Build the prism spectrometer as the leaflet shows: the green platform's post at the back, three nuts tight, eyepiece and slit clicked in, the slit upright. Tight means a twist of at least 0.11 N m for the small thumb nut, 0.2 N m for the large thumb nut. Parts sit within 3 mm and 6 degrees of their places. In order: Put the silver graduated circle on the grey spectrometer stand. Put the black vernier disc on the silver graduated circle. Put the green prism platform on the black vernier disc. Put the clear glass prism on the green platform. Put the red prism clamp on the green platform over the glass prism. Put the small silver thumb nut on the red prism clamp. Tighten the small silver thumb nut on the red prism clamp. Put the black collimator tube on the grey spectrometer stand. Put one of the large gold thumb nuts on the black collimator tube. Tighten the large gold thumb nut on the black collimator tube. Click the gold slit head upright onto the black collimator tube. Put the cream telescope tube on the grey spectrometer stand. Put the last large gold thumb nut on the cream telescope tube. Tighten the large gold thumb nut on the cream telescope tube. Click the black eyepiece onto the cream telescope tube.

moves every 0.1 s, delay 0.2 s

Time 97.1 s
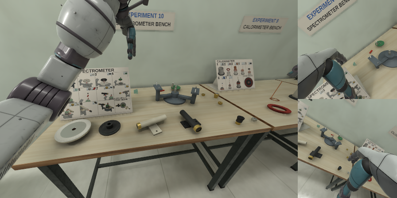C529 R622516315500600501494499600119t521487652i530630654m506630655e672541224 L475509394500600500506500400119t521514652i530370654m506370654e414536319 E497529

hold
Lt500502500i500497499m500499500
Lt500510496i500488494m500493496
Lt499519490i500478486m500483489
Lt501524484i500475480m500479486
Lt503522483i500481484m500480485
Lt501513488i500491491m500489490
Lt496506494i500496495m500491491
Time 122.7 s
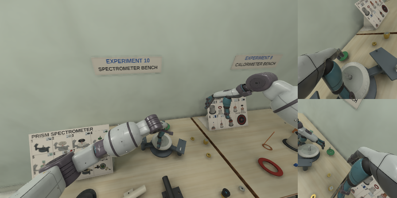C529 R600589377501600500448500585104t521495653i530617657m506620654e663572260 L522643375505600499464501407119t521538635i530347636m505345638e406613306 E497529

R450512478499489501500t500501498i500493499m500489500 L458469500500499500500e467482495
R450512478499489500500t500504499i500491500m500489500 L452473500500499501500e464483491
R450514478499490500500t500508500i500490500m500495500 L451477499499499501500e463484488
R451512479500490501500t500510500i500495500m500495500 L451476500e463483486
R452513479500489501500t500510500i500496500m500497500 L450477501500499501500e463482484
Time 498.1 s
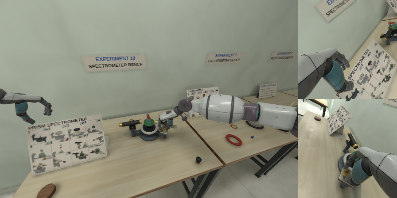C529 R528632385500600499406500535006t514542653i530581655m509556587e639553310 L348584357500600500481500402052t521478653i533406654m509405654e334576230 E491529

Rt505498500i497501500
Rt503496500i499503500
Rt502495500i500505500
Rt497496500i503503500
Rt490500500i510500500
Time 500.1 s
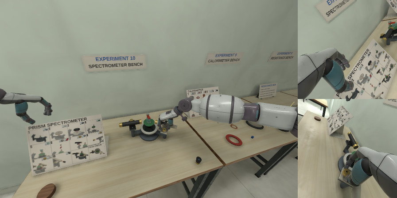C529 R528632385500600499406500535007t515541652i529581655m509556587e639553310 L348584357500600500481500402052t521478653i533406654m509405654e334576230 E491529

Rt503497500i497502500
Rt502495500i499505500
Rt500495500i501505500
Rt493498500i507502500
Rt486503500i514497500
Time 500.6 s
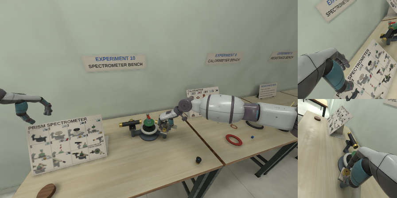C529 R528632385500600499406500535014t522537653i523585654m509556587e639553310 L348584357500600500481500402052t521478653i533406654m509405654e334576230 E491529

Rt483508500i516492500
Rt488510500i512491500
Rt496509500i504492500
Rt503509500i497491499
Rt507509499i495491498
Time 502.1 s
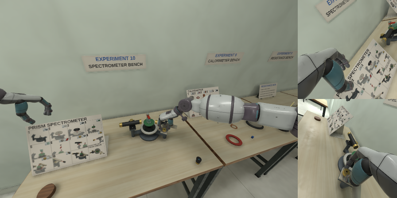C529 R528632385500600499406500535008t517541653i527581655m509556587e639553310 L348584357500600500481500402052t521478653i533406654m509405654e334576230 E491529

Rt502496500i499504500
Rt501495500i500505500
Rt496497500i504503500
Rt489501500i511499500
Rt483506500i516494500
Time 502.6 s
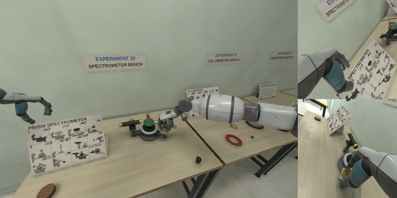C529 R528632385500600499406500535015t522536653i523586655m509556587e639553310 L348584357500600500481500402052t521478653i533406654m509405654e334576230 E491529

Rt485509500i515491500
Rt492509499i507491499
Rt501510499i500491499
Rt507510499i495491498
Rt508506500i495493499
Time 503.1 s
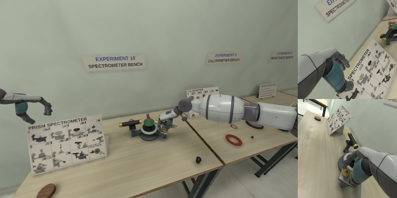C529 R528632385500600499406500535002t503544653i542577654m509556587e639553310 L348584357500600500481500402052t521478653i533406654m509405654e334576230 E491529

Rt507504500
Rt507503499i495495498
Rt508502499i494496498
Rt510502499i493497498
Rt512503499i493496498
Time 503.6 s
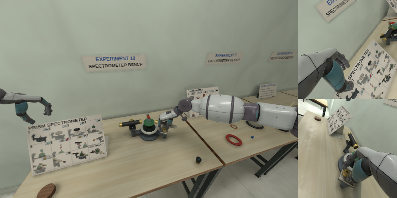C529 R528632385500600499406500535000t507546652i537576655m509556587e639553310 L348584357500600500481500402052t521478653i533406654m509405654e334576230 E491529

Rt512504499i493495498
Rt511505498i493494498
Rt510506498i494493498
Rt506499500i496501500
Rt504497500i498503500
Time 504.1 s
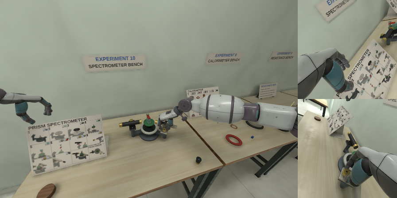C529 R528632385500600499406500535008t518540653i526582655m509556587e639553310 L348584357500600500481500402052t521478653i533406654m509405654e334576230 E491529

R500500499t502495500i499505500
Rt499496499i502504499
Rt491499500i508501500
Rt485504500i515496500
Rt483509500i516492500
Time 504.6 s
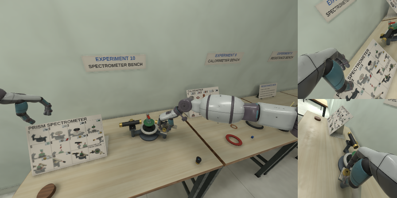C529 R528633385500600499406500535016t521535653i524586654m509556587e639553310 L348584357500600500481500402052t521478653i533406654m509405654e334576230 E491529

Rt489510500i511491500
Rt497510499i502491499
Rt505510499i496491498
Rt507509499i494491498
Rt507504500i495494499
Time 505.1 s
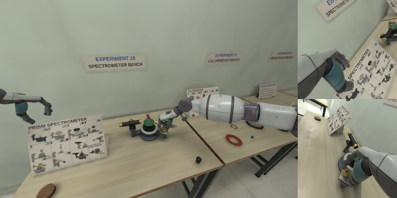C529 R528633385500600499406500535000t504546653i541576654m509556587e639553310 L348584357500600500481500402052t521478653i533406654m509405654e334576230 E491529

Rt508503500i496495499
Rt508502499i495496498
Rt510502499i494496498
Rt511502499i493496498
Rt512503499i493495498
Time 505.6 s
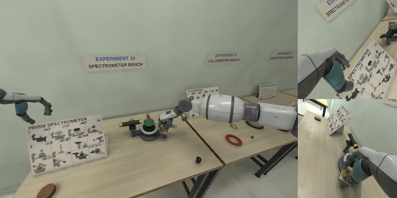C529 R528633385500600499406500535001t508545653i536578655m509556587e639553310 L348584357500600500481500402052t521478653i533406654m509405654e334576230 E491529

Rt512504498i493494498
Rt510506498i493494498
Rt509507498
Rt504498500i497502500
Rt502495500i499505500
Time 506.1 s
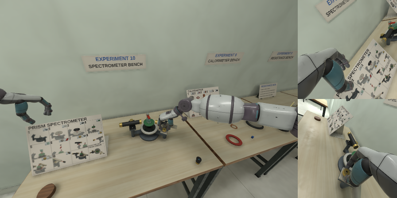C529 R528633385500600499406500535009t519540653i525582655m509556587e639553310 L348584357500600500481500402052t521478653i533406654m509405654e334576230 E491529

Ri501505500
Rt495497500i506502500
Rt487502500i512498500
Rt483507500i516493500
Rt485509499i513492499
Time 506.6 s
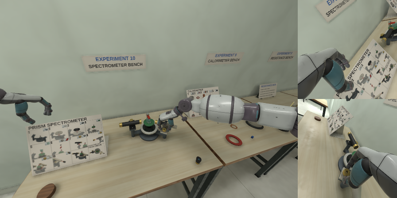C529 R528633385500600499406500535016t519535653i527586655m509556587e639553310 L348584357500600500481500402052t521478653i533406654m509405654e334576230 E491529

Rt494509499i506492499
Rt502510499i498491499
Rt508510500i495490499
Rt508506500i495493499
Rt507503500i496495498
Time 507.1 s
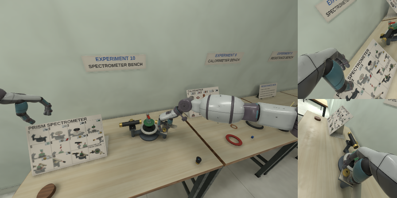C529 R528633385500600499406500535000t505547652i540576654m509556587e639553310 L348584357500600500481500402052t521478653i533406654m509405654e334576230 E491529

Rt507503499i495496498
Rt509502499i494496498
Rt510502499i493496498
Rt512503499i493496498
Rt512504498i493495498
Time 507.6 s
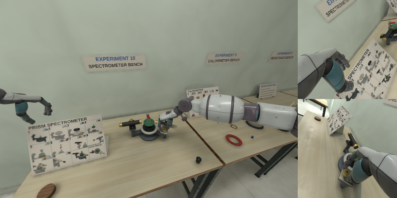C529 R528633385500600499406500535002t509545653i535578655m509556587e639553310 L348584357500600500481500402052t521478653i533406654m509405654e334576230 E491529

Rt511505498i493494498
Rt510506498i494493498
Rt505499500i496501500
R500500499t503496500i498504500
Rt502495500i500505500
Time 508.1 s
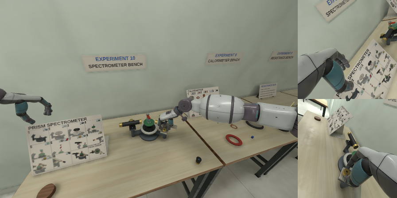C529 R528633385500600499406500535009t520540653i524582655m509556587e639553310 L348584357500600500481500402052t521478653i533406654m509405654e334576230 E491529

Rt498496500i504503500
Rt490500500i510500500
Rt483505500i515495500
Rt483509500i515492500
Rt491510499i509491499
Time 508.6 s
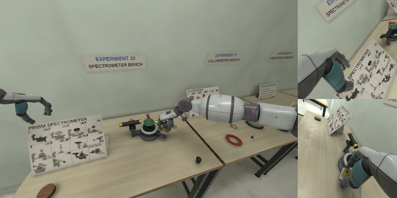C529 R528633385500600499406500535015t516535653i530586655m509556587e639553310 L348584357500600500481500402052t521478653i533406654m509405654e334576230 E491529

Rt500510499i501491499
Rt506510499i496491498
Rt507509499i494491498
Rt507504500i496494499
Rt507503500i495495499
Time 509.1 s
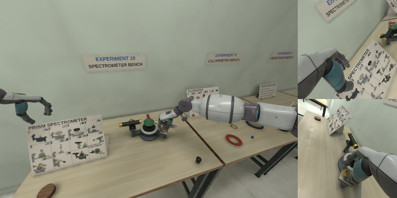C529 R528633385500600499406500535000t506548653i540575654m509556587e639553310 L348584357500600500481500402052t521478653i533406654m509405654e334576230 E491529

Rt509502499i495496498
Rt510502499i494496498
Rt511503498i493496497
Rt511503498i492495498
Rt511505498i492494498
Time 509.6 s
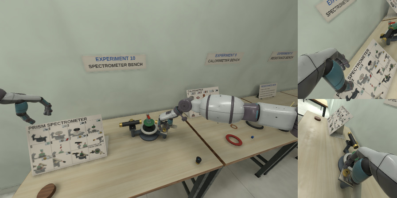C529 R528633385500600499406500535003t510544653i535579655m509556587e639553310 L348584357500600500481500402052t521478653i533406654m509405654e334576230 E491529

Rt511506498i494493498
Ri496493498
Rt504497500i498502500
Rt502495500i499505500
Rt500495500i502505500
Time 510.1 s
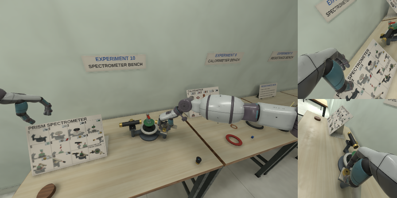C529 R528633385500600499406500535009t521539653i523582654m509556587e639553310 L348584357500600500481500402052t521478653i533406654m509405654e334576230 E491529

Rt493498500i507502500
Rt486503500i514497500
Rt483508500i516492500
Rt487510500i511491500
Rt496510499i504492499
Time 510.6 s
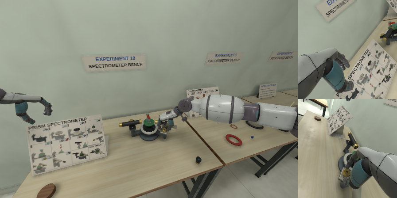C529 R528633385500600499406500535014t512536653i534585655m509556587e639553310 L348584357500600500481500402052t521478653i533406654m509405654e334576230 E491529

Rt503510499i497491499
Rt507509499i495491498
Rt507505500i495494499
Rt507503500
Rt508502499i495496498
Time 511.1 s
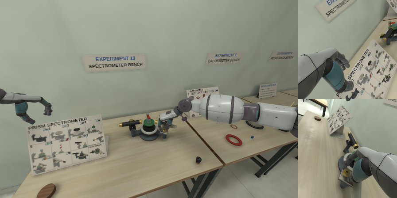C529 R528633385500600499406500535000t506548652i539575655m509556587e639553310 L348584357500600500481500402052t521478653i533406654m509405654e334576230 E491529

Rt509502499i494496498
Rt511502499i493496498
Rt511503499i492495498
Rt512504498i493495498
Rt511506498i493494498
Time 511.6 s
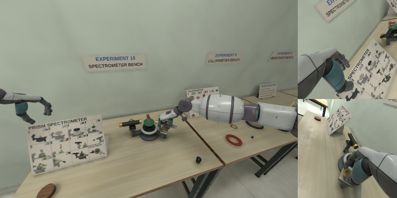C529 R528633385500600499406500535005t512543653i533580655m509556587e639553310 L348584357500600500481500402052t521478653i533406654m509405654e334576230 E491529

Rt510507498
Rt505498500i497501500
R500500499t503496500i499504500
Rt501495500i500505500
Rt496497500i504503500
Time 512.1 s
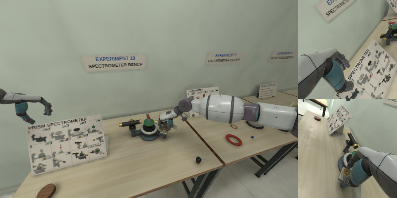C529 R528633385500600499406500535011t521538653i523583655m509556587e639553310 L348584357500600500481500402052t521478653i533406654m509405654e334576230 E491529

Rt488501500i511499500
Rt483506500i516494500
Rt484509499i514491499
Rt492509499i507491499
Rt501509499i500491499
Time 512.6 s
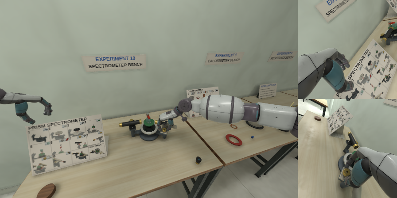C529 R528633385500600499406500535011t508538653i537583655m509556587e639553310 L348584357500600500481500402052t521478653i533406654m509405654e334576230 E491529

Rt507510500i496491499
Rt509506500i495493499
hold
Rt507503499i495495498
Rt508502499i494496498
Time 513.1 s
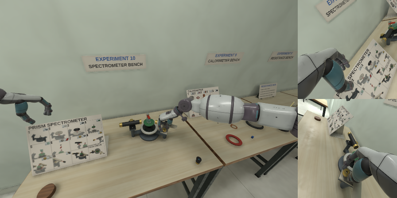C529 R528633385500600499406500535000t506547653i539575655m509556587e639553310 L348584357500600500481500402052t521478653i533406654m509405654e334576230 E491529

Rt510502499i493496498
Rt511502499i492496498
Rt512504499i493495498
Rt512505498i493494498
Rt510506498i494493498
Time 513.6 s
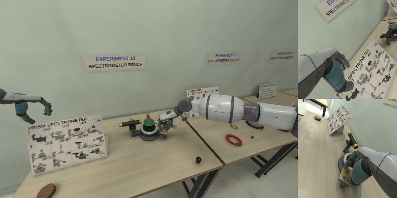C529 R528633385500600499406500535006t513542653i531580655m509556587e639553310 L348584357500600500481500402052t521478653i533406654m509405654e334576230 E491529

Rt505499500i495500500
Rt503497500i498503500
Rt502495500i500505500
Rt499496499i503503499
Rt491499499i508501499
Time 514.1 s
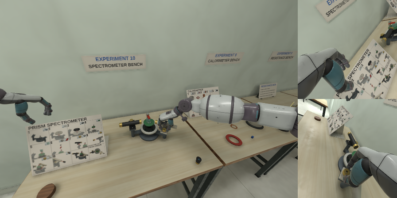C529 R528633385500600499406500535012t521538653i523584655m509556587e639553310 L348584357500600500481500402052t521478653i533406654m509405654e334576230 E491529

Rt484504500i514496500
Rt483509500i516492500
Rt489510500i511491500
Rt498510499i503491499
Rt505509500i496491499
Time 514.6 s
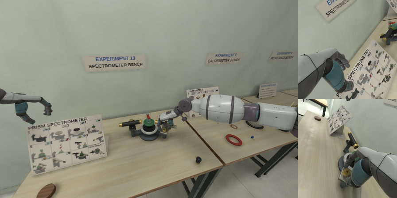C529 R528633385500600499406500535008t505540653i540581655m509556587e639553310 L348584357500600500481500402052t521478653i533406654m509405654e334576230 E491529

Rt507509499i494491498
Rt507504500i495494499
Rt507503500
Rt508502499i495496498
Rt510502499i494496498
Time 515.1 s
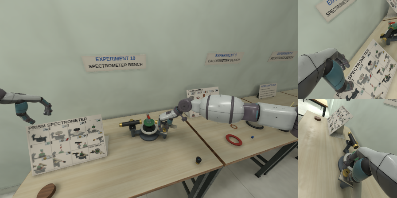C529 R528633385500600499406500535000t506548652i539576655m509556587e639553310 L348584357500600500481500402052t521478653i533406654m509405654e334576230 E491529

Rt511502499i492496498
Rt512503499i492495498
Rt511504498i492494497
Rt511506498i494493498
Ri496493498
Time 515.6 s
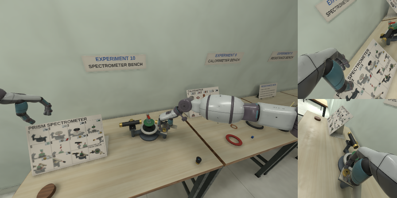C529 R528633385500600499406500535007t515541653i530581655m509556587e639553310 L348584357500600500481500402052t521478653i533406654m509405654e334576230 E491529

Rt504498500i497501500
Rt502495500i499504500
Rt500495500i500505500
Rt494498500i506503500
Rt487502500i512498500
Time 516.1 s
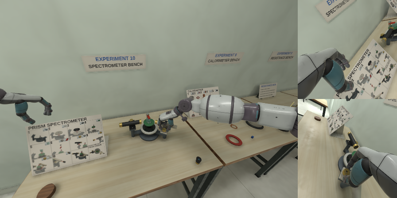C529 R528633385500600499406500535013t522537653i523585655m509556587e639553310 L348584357500600500481500402052t521478653i533406654m509405654e334576230 E491529

Rt483507500i516493500
Rt486509499i514491499
Rt494509499i506491499
Rt502510499i498491499
Rt507510500i494491499
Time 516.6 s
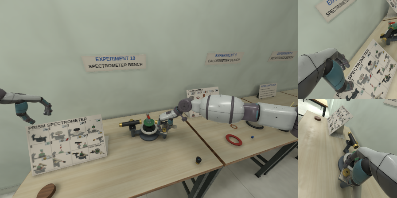C529 R528633385500600499406500535005t504542653i542579654m509556587e639553310 L348584357500600500481500402052t521478653i533406654m509405654e334576230 E491529

Rt508506500i495493499
Rt507503500i496494499
Rt508503499i496495498
Rt509502499i494495498
Rt510502498i493496497
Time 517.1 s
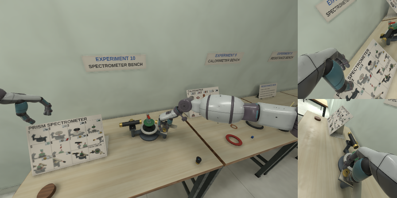C529 R528633385500600499406500535000t507547653i539576655m509556587e639553310 L348584357500600500481500402052t521478653i533406654m509405654e334576230 E491529

Rt511503498i492496497
Rt511504498i492495497
Rt511505498i493494498
Rt509507498i494493498
Rt504499500i496501500
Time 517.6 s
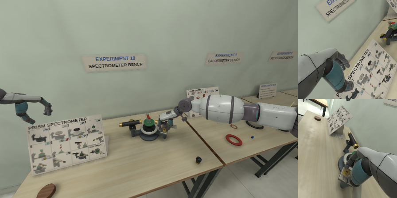C529 R528633385500600499406500535008t517540653i528582654m509556587e639553310 L348584357500600500481500402052t521478653i533406654m509405654e334576230 E491529

Rt502497500i498503500
Rt501495500i500505500
Rt498497500i504503500
R500501500t490500500i510500500
Rt484505500i515495500
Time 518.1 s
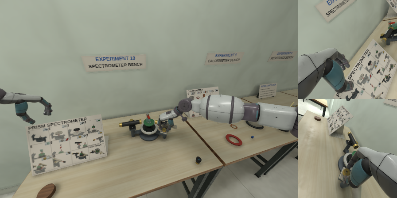C529 R528633385500600499406500535015t522536653i523586654m509556587e639553310 L348584357500600500481500402052t521478653i533406654m509405654e334576230 E491529

Rt483509500i515492500
Rt491509500i509491500
Rt499509499i501491499
Rt506510499i496491499
Rt507509499i494491498
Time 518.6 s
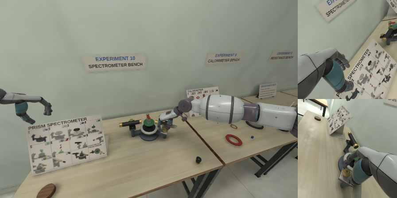C529 R528633385500600499406500535003t503543653i542578654m509556587e639553310 L348584357500600500481500402052t521478653i533406654m509405654e334576230 E491529

Rt507504500i496494499
Ri495495498
Rt509502499i495496498
Rt509502499i493496498
Rt511502498i493496498
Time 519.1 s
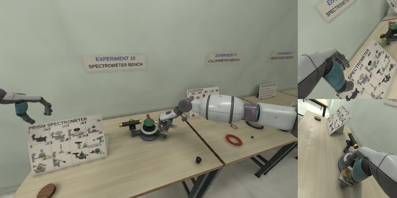C529 R528633385500600499406500535000t507547653i538577655m509556587e639553310 L348584357500600500481500402052t521478653i533406654m509405654e334576230 E491529

Rt511503498i492495498
Rt512505498i493494498
Rt510506498i494493498
Rt508507498i496493498
Rt503498500i497502500
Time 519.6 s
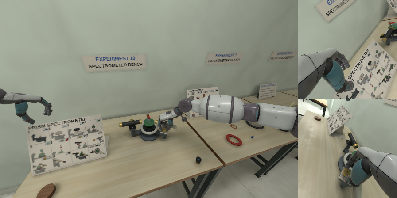C529 R528633385500600499406500535009t518540653i527581655m509556587e639553310 L348584357500600500481500402052t521478653i533406654m509405654e334576230 E491529

Rt501495500i499505500
Rt499495500i501505500
Rt493498500i507502500
Rt486503500i514497500
Rt483508500i516492500
